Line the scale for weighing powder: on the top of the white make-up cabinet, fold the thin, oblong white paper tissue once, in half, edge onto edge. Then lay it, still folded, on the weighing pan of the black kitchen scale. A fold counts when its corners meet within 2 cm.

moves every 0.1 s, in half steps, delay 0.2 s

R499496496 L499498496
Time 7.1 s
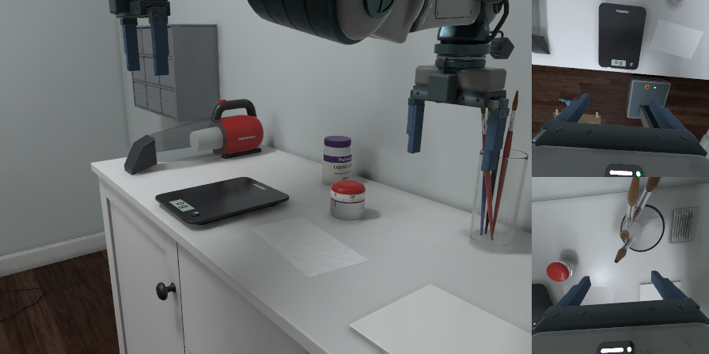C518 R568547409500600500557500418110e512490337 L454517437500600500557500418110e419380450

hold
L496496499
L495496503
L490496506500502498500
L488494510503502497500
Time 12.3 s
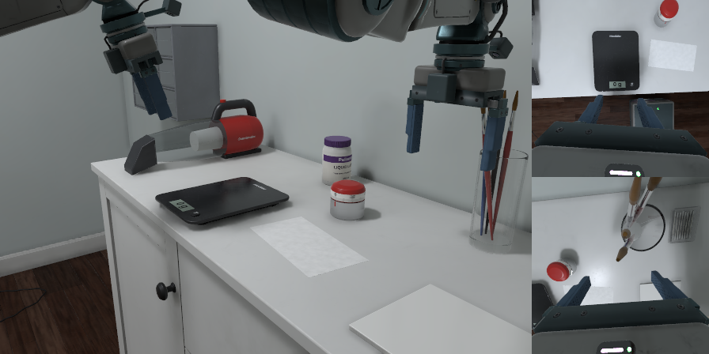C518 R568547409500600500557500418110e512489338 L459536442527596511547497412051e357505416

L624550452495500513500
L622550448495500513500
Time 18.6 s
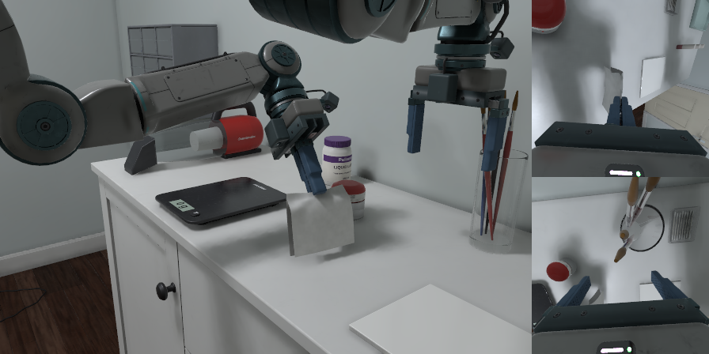C518 R568547409500600500557500418110e512490338 L521560409529577443535437431001e432526386

L465522566
R499496496 L462526569506500501500
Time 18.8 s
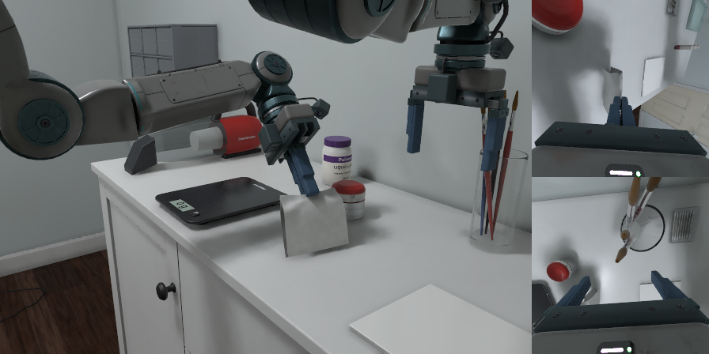C518 R568547409500600500557500418110e512490338 L518562414530575441534433433001e429525391

L461534573513500505500
L462550569519500508500
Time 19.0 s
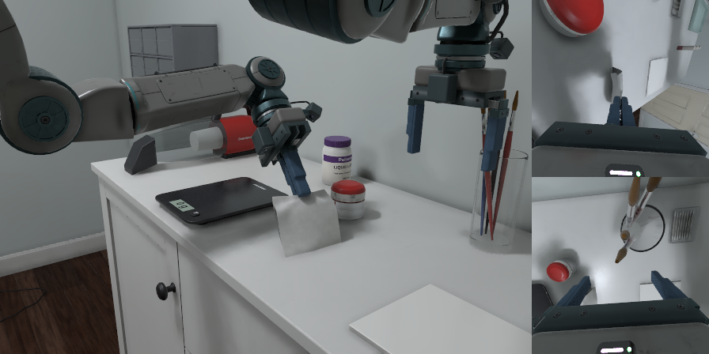C518 R568547409500600500557500418110e512490338 L516564417530574440534433434001e427525395

L466564562522500511500
L473566547524498514500
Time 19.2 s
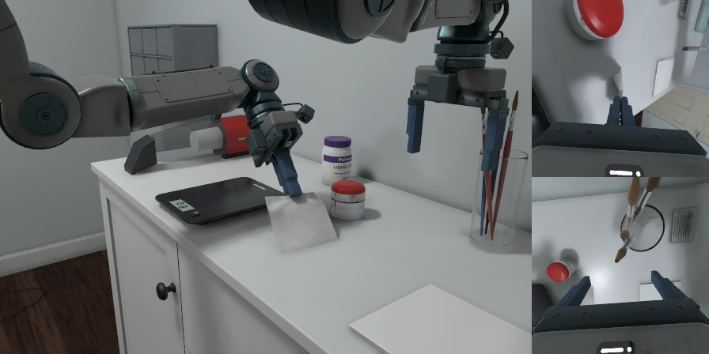C518 R568547409500600500557500418110e512490338 L513567425529577443535436431001e426524399

L480560534524500512500
L488540518519500508500
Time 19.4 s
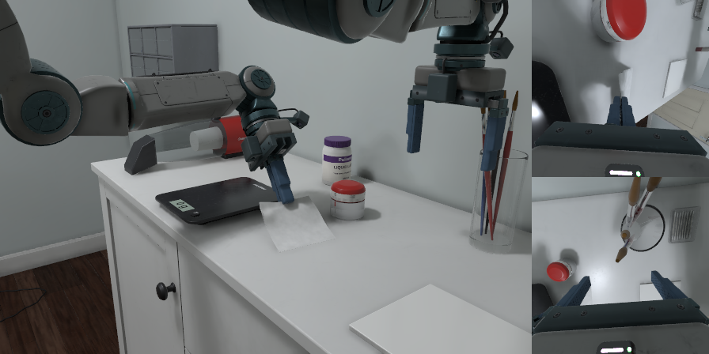C518 R568547409500600500557500418110e512490338 L510572430527581447536441428001e425523401

hold
L496506501505500503500
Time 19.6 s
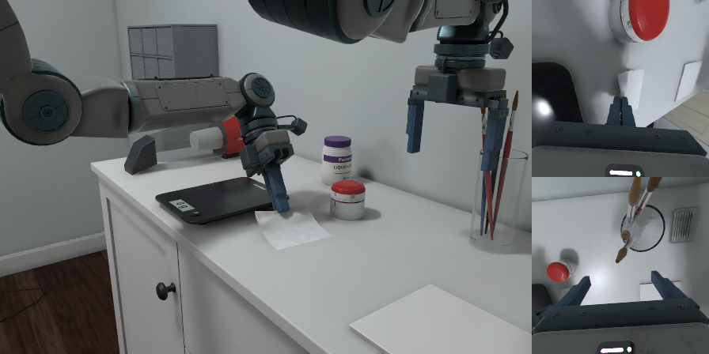C518 R568547409500600500557500418110e512490338 L509577433524585453538447425001e425523401

hold
hold
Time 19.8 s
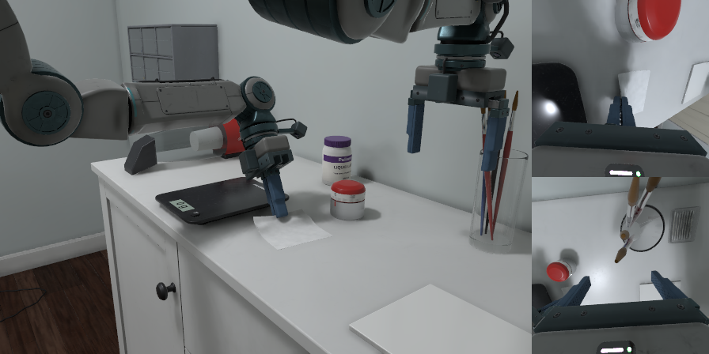C518 R568547409500600500557500418110e512490338 L508579433523586455539449423001e426523400

hold
hold
hold
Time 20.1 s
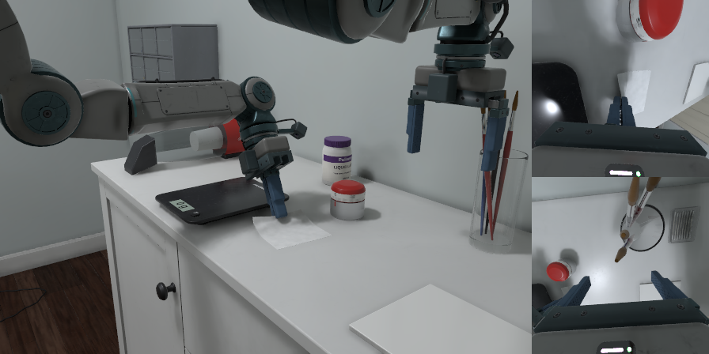C518 R568547409500600500557500418110e512490338 L508579434523587456539450423001e426523400

L501496496
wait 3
L500496498500500500524
